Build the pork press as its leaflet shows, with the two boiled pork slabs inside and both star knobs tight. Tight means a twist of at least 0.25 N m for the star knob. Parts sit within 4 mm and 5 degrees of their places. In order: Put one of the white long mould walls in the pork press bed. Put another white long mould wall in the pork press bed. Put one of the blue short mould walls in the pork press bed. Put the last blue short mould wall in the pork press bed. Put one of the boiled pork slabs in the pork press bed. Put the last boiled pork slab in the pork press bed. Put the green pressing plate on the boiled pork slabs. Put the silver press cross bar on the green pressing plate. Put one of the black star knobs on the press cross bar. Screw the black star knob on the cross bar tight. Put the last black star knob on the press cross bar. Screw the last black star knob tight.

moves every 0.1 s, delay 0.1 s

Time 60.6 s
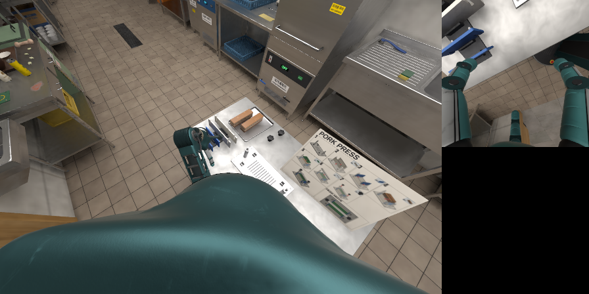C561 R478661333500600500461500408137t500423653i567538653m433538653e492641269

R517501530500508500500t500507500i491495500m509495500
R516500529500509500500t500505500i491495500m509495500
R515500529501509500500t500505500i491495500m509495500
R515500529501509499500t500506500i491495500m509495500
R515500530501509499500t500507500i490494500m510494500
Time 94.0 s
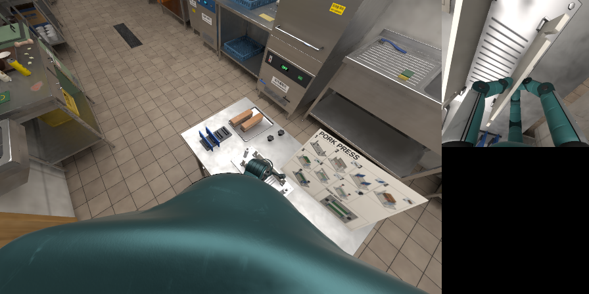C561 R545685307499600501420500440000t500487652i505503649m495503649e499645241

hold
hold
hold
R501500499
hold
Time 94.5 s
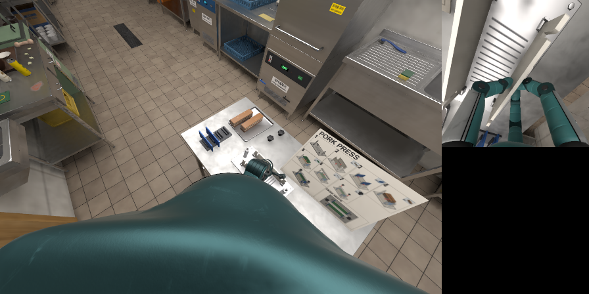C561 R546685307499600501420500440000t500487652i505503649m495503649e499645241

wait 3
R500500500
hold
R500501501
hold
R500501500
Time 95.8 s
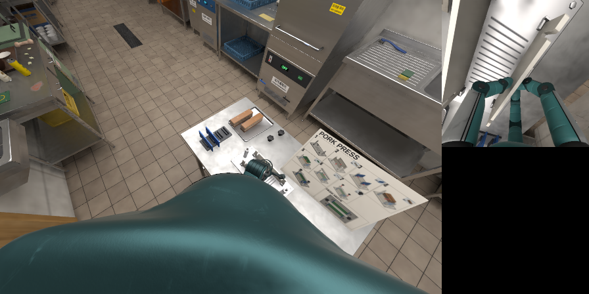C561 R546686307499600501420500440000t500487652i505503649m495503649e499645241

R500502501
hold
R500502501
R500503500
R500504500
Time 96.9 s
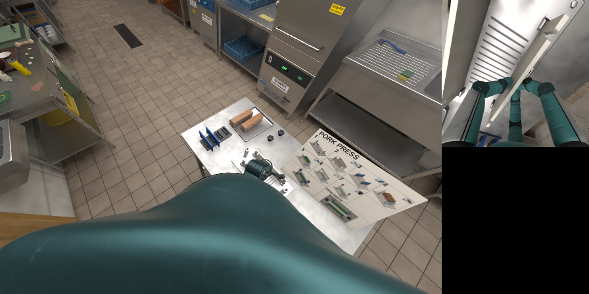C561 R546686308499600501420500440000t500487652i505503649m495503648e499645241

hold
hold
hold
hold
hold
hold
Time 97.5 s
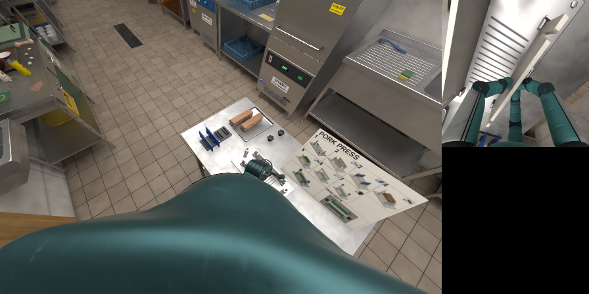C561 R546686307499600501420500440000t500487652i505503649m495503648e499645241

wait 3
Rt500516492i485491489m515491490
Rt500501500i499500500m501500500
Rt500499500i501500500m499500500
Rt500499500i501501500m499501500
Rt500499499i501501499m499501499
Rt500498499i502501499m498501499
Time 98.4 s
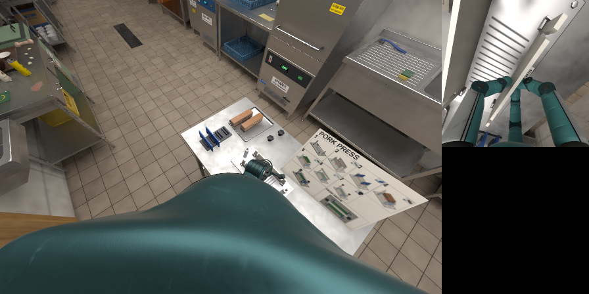C561 R546686308500600501420501440006t500484653i507504650m493504649e499645241

Rt500492499i510506501m491505501
Rt500490500i514508503m488507503
Rt500493500i512507503m489506503
Rt500498500i506504502m493504502
Rt500501500
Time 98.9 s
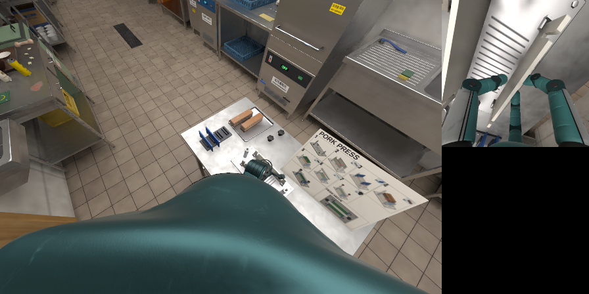C561 R546686307499600501420500440031t500475652i520512652m481511651e499645241

Rm498501501
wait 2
R500496500
R501490500500500501500
R501483501
R500479501
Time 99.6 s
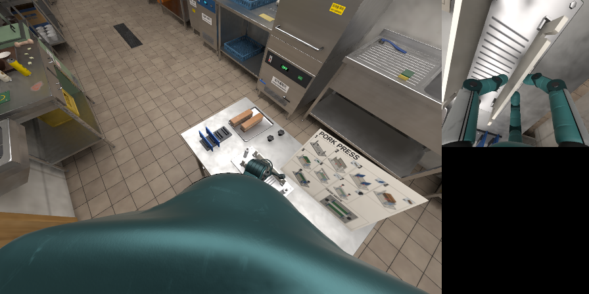C561 R546684307499600501420500440032t500476652i521512652m479512652e500645242

R500476501
R499476501
R499480500
R500485500
hold
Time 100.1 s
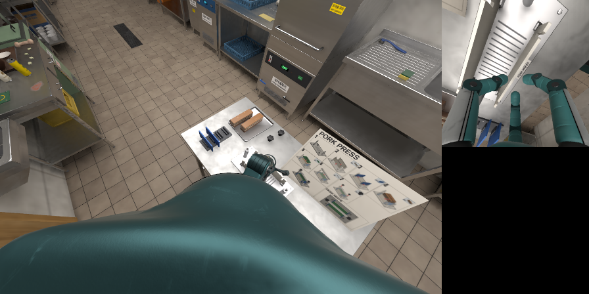C561 R545673308499600502420500440032t500476652i521512652m479512652e502645246

R500497500
hold
hold
hold
R500495500e500495500
R500487500e500487500
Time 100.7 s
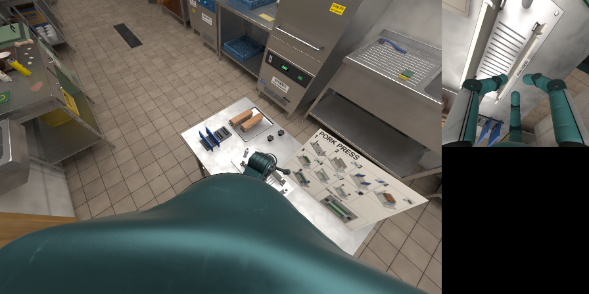C561 R545671308499600501420500440032t500476652i521512652m479512652e502644246

R501479500e501480501
R500475500e501478502
R500474500e501478502
R500477500e500478501
R500485500e499479498
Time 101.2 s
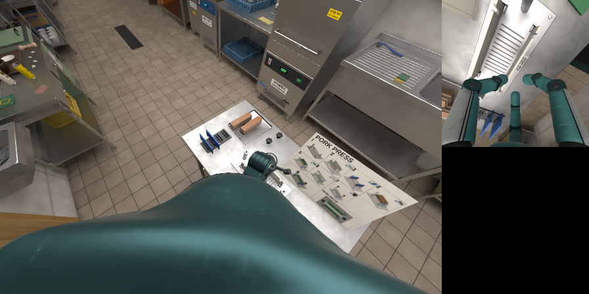C561 R545670308499600501420500440032t500476652i521512652m479512652e503643247

R500494500
hold
hold
hold
hold
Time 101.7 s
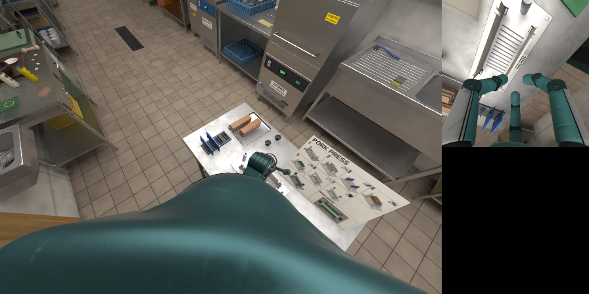C561 R545671308499600501420500440032t500476652i521512652m479512652e502645246

B500500501
B500500508
B500500519
B500500532
R499500501 B500500543
B500500553
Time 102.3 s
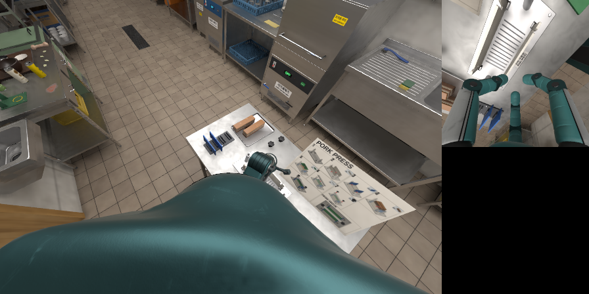C561 R545671308499600501420500440032t500476652i521512652m479512652e502645247

B500500563
B500500571
B500500577
R499500500 B500500580
B500500583
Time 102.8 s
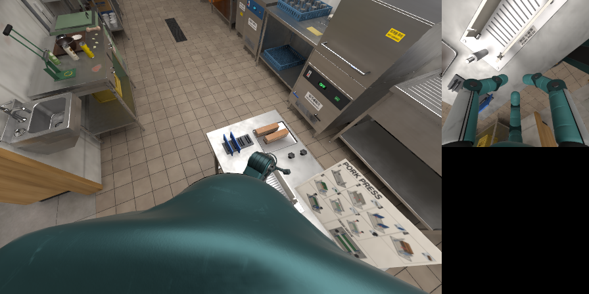C561 R545671308499600501420500440032t500476652i521512652m479512652e502645247

B500500584
B500500583
B500500579
B500500574
B500500567
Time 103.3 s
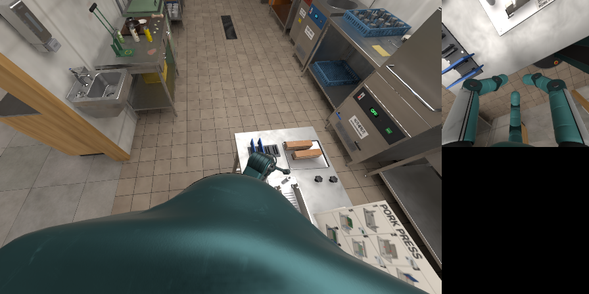C561 R545671308499600501420500440032t500476652i521512652m479512652e502645246

B500500558
B500500549
B500500538
R501499499 B500500526
B500500513
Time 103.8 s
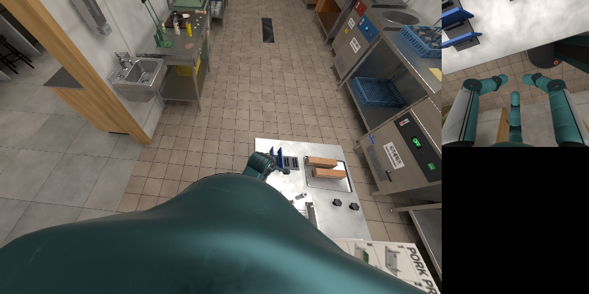C561 R545671308499600501420500440032t500476652i521512652m479512652e502645246

B504500504
R501500500 B513500500
B527500499
B540500499
B551500499
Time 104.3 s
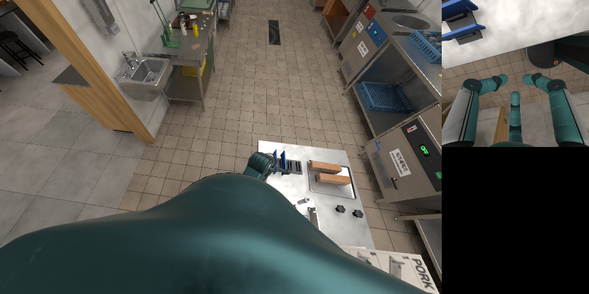C561 R546671309499600502420500440032t500476652i521512652m479512652e503645251

B559500500
B565500500
B568500500
B566500500
B562500500
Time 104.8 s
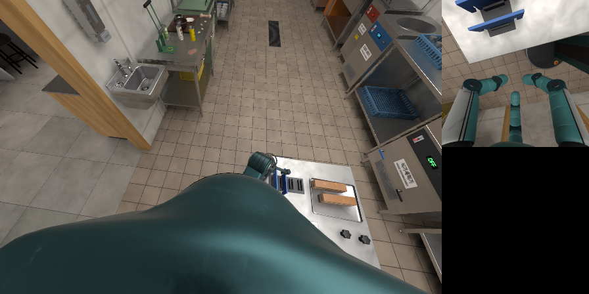C561 R545671308499600501420500440032t500476652i521512652m479512652e503645250

B555500500
B546500500
B534500500
B520500500
B508500499
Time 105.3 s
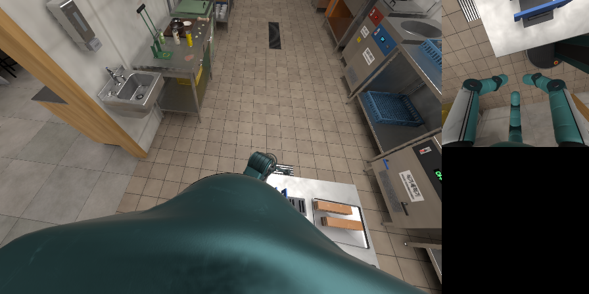C562 R545671307499600501420499440032t500476652i521512652m479512652e502645245

B501500495
B500500488
R500500499 B501500480
B502500472
B503500465
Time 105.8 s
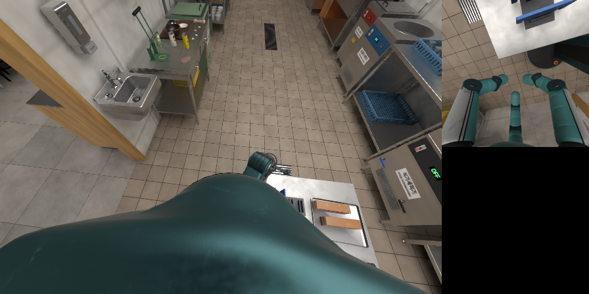C561 R546671308499600502420500440032t500476652i521512652m479512652e503645247

B503500458
R501500499 B504500452
B504500446
R501499499500501500500 B505500440
B505500435
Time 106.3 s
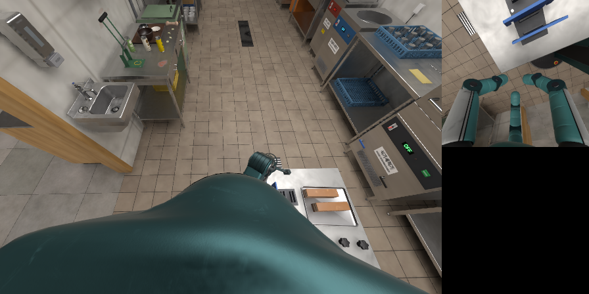C561 R546671308499600501420500440032t500476652i521512652m479512652e503645247

R500500501 B505499430
B506499425
R500500499 B506499421
B507499418
B507499415
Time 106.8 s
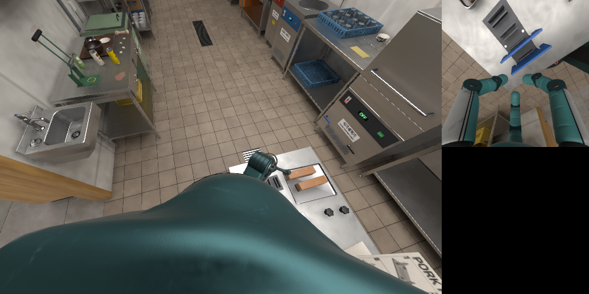C561 R546671308499600501419500441032t500476652i521512652m479512652e503645247

B507499413
B507499411
B507499410
B507499410
B507499410
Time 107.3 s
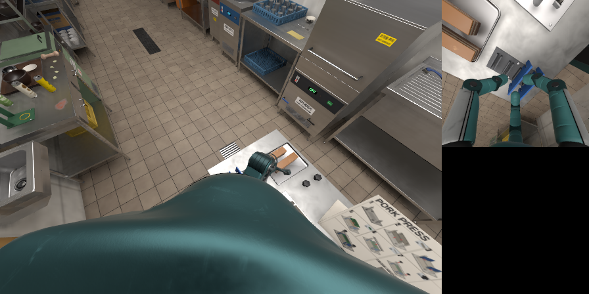C561 R546671307499600501419500441032t500476652i521512652m479512652e503645247

B507499411
B506499413
B506499415
B506499417
B506499421
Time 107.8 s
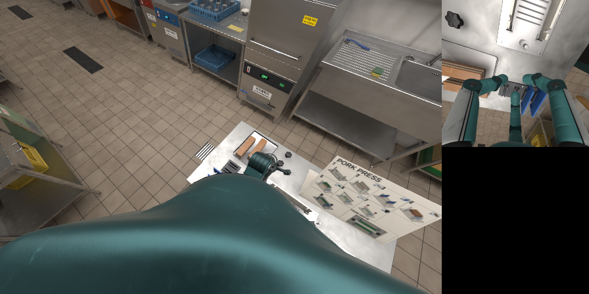C561 R546671308499600501419500441032t500476652i521512652m479512652e503645247

B506499425
B506499429
B505499434
B504499440
B504499446
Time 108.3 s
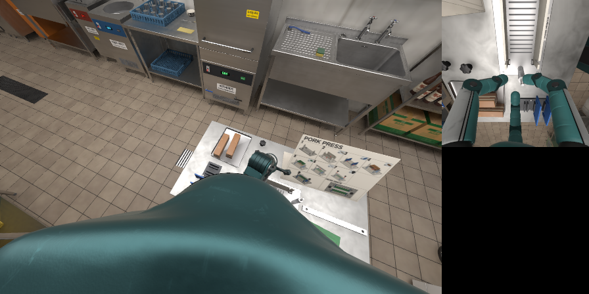C561 R546671307499600501419500441032t500476652i521512652m479512652e503645246

B504499452
B503499458
B502499465
B502499471
R499500500 B502499479
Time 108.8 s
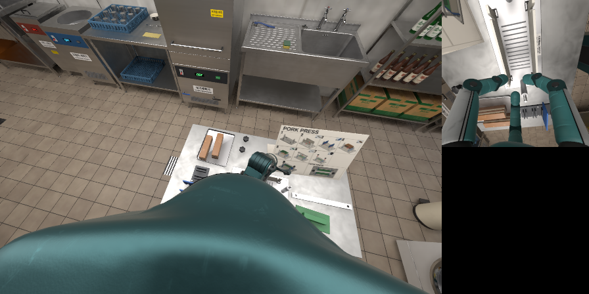C561 R546671308499600501419500441032t500476652i521512652m479512652e503645246

B501499486
R499500501
hold
hold
R500500500500499500500
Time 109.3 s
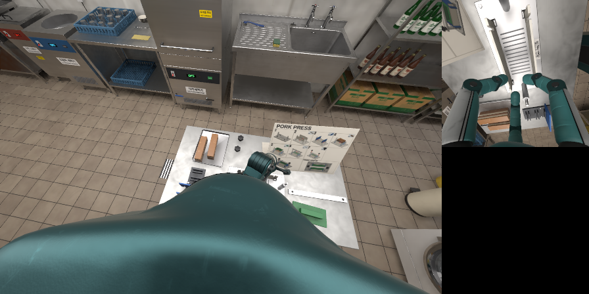C561 R545671308499600501419500441032t500476652i521512652m479512652e502645246

hold
hold
B500500500
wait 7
R492500500500498500500
R483500499500496500500
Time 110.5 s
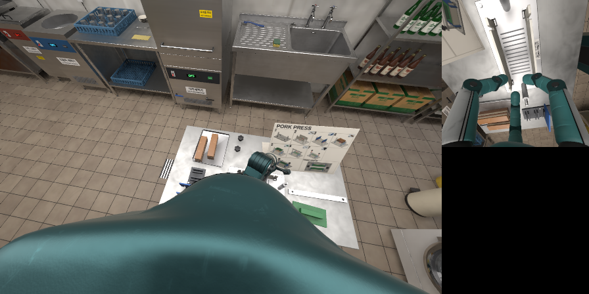C561 R545671308499600501420500440032t500476652i521512652m479512652e502645246

R473500496500493500500
R466500494500491500500
R462500495500490500500
R460501497500490500500
R460501497500490500500
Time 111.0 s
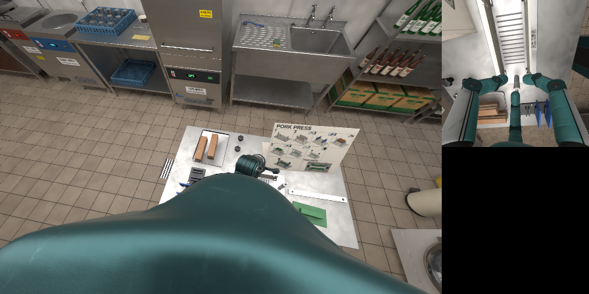C561 R530671306499600501429500429032t500476652i521512652m479512652e499644237

R458501496500490500500
R458501496500490501500
R459502496500490501500
R460502496500490501500
R460501496500490501500
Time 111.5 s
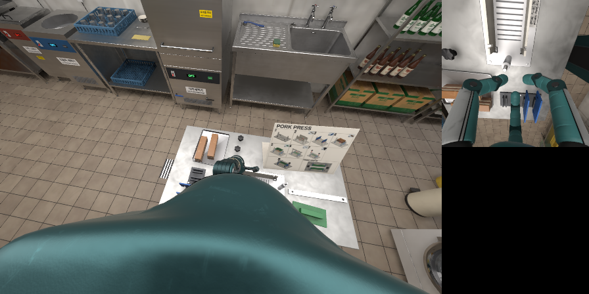C561 R509672304500600501443501418032t500476652i521512652m479512652e503643230

R460501496500490501500
R460501495499490500500
R461501495499490500500
R460500496500490501500
R460500496500490501500
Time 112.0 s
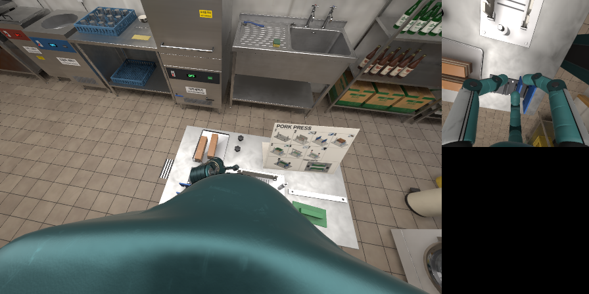C561 R489672302500600501458501409032t500476652i521512652m479512652e508644233

R460500495499490501500
R460500496499490500500
R460500497500490500500
R462505496500491500500
R465511496500492501500
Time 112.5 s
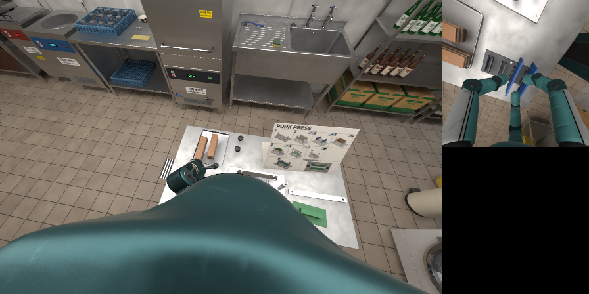C561 R468673300501600501475501403032t500476652i521512652m479512652e505645242

R476523497499494501500
R487532499499496501500
R496531499
R500523499
R501513499
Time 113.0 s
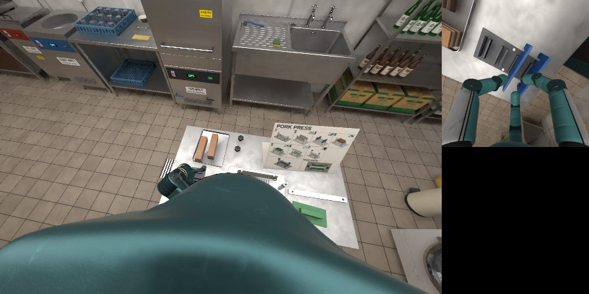C561 R459685299500600500482500402032t500476652i521512652m479512652e506644241

hold
hold
hold
hold
hold
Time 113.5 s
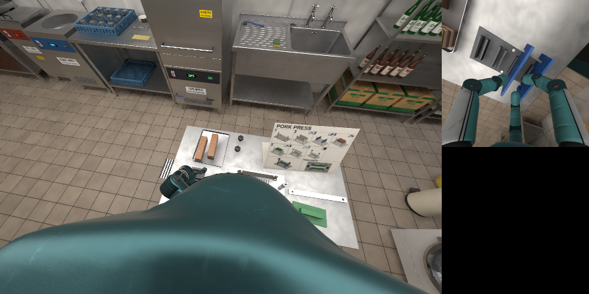C561 R459687299500600500482500402032t500476652i521512652m479512652e506644241

hold
R500503501
R501506501
R501510501
R502513500
R502515500
R502515500
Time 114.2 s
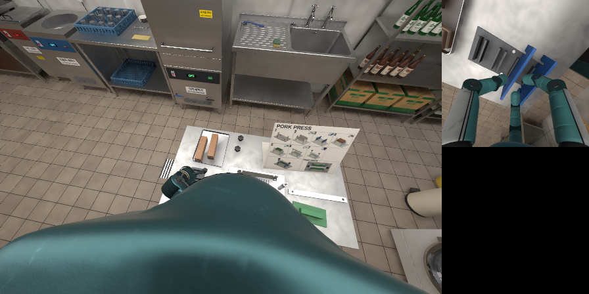C561 R460692299500600500482500402032t500476652i521512652m479512652e507644240

R501514500
R501514499
R500512499
R500509500501500500500
R500505501
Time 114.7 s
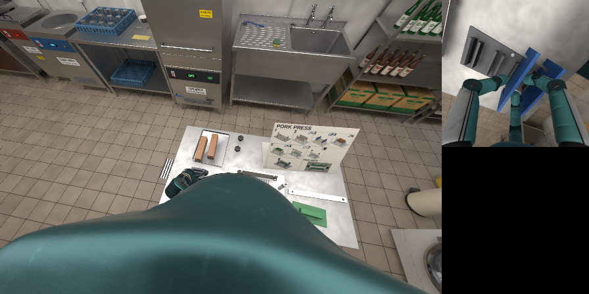C561 R460699299500600500482500402032t500476652i521512652m479512652e508644239

hold
hold
hold
Rt500505500i496498500m504498500
hold
Rt500505500i496498500m504498500
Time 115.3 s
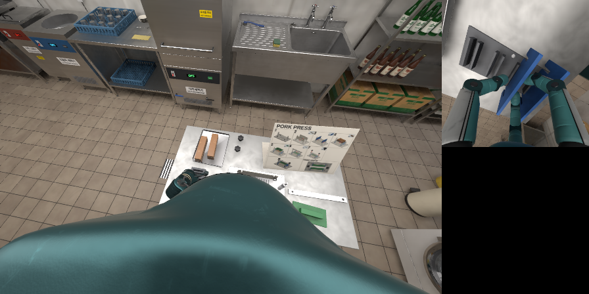C561 R460699299500600501482501402026t500479652i519511652m481511652e508644239

Rt500505500i496497500m504498500
Rt500505500i496498500m504498500
Rt500505500i496497500m504498500
Rt500505500i495497500m504497500
Rt500505500m504497500
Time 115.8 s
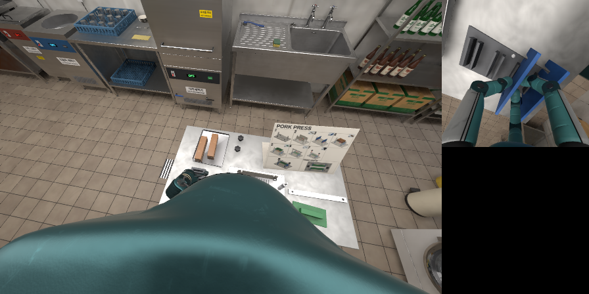C561 R460699299500600501482501402013t500486652i513508653m486508653e508644239

Rt500503500i495497500m505497500
Rt500499500i494497500m501500500
Ri494496499
Ri493496499
Rt500508497i491495495m509495496
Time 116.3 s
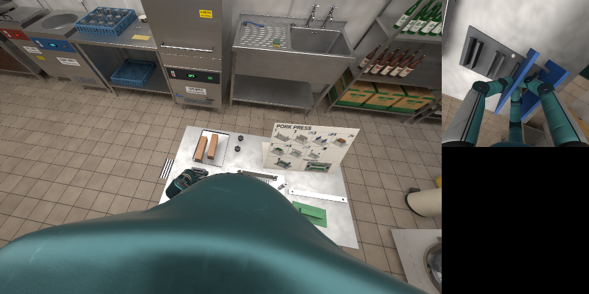C561 R460699299500600501482501402010t500485653i509505654m488507653e508644240

Rt500520490i478487483m522487485
Rt500529482i467481470m533481473
Rt500531479i466480466m532482470
Ri467481468
Rm530483472
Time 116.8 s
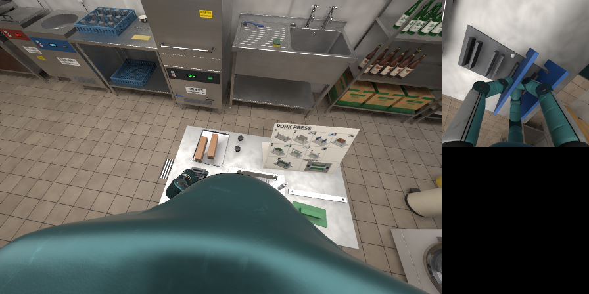C561 R460700299500600500482500402001t500487653i505503651m494503650e508644240

hold
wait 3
R500493502
R500487502
R499483502
R499483501
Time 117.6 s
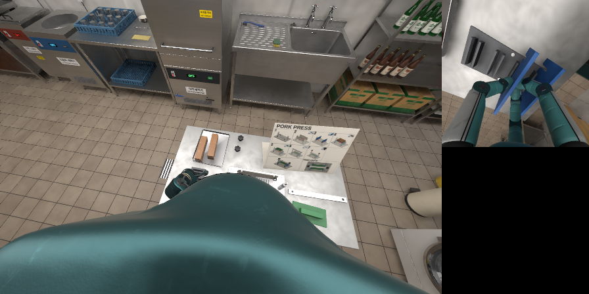C561 R460696299500600500482500402001t500487653i505503651m494503650e508644240

R499483501
R500483500
R500484500
R500484500
R501484500
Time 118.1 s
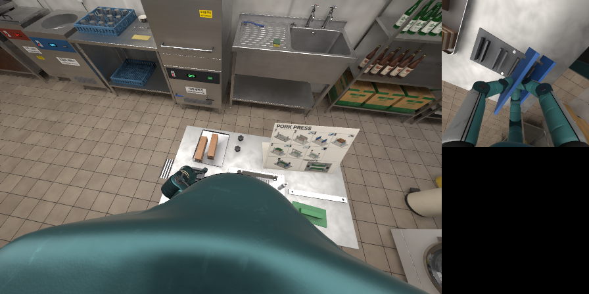C561 R460687299500600501482501402000t500487653i505503651m494503650e507644241

R503483499500501500500
R511481496500505500500
R519481495500508500500
R528487493499511500500
R533494491499512499500
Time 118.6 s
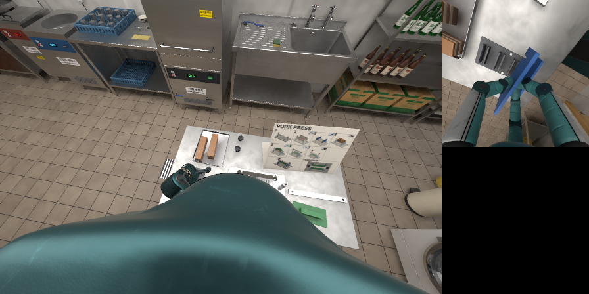C561 R467678297500600500473500404000t500487653i505503651m495503650e509644239

R535497490500513499500
R535497490500514500500
R535498491500514500500
R535499490500514499500
R535499490500514499500
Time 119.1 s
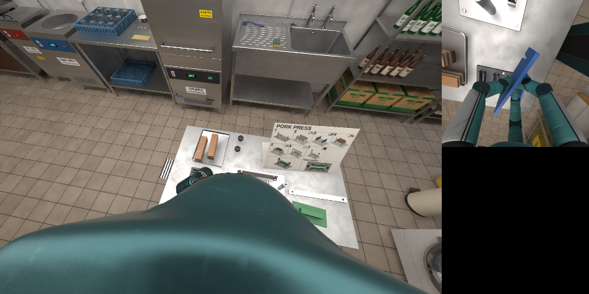C561 R485677292500600500450500413000t500487653i505503651m495503650e515642228

R533499491500515499500
R525499494500513500500
R513500497
R503500500500502499500
R500500501
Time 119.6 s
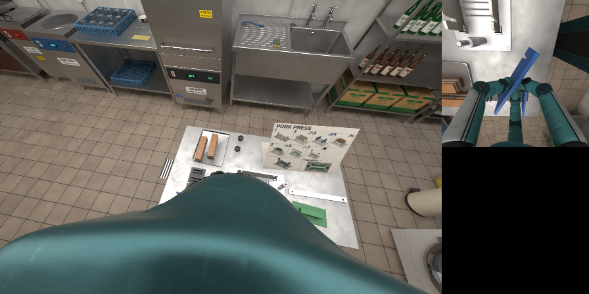C561 R495677289500600500437500423000t500487653i505503651m495503650e515640221

hold
hold
R503497504500502500500
R507493510500504500500
R511489517500507500500
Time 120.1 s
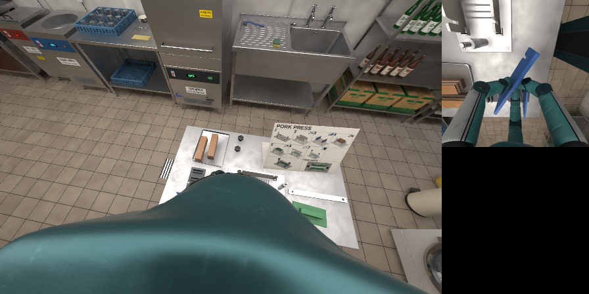C561 R496676292500600500434500424000t500487653i505503651m495503650e513641223

R513486522500508500500
R516485526500509500500
R518485526500510500500
R521488523500512500500
R524490519500514500500
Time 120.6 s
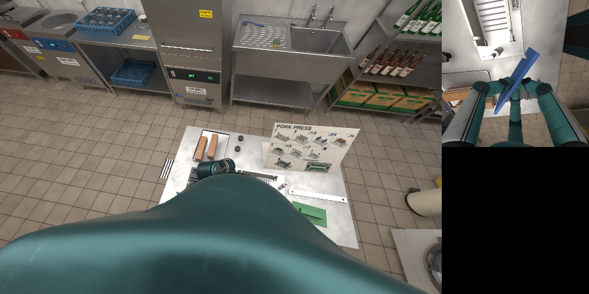C561 R505669303499600500423500437000t500487653i505503651m495503650e503644236

R527493513500516499500
R527496509500517499500
R527499505500517499500
R528500502500517499500
R526502501500517499500
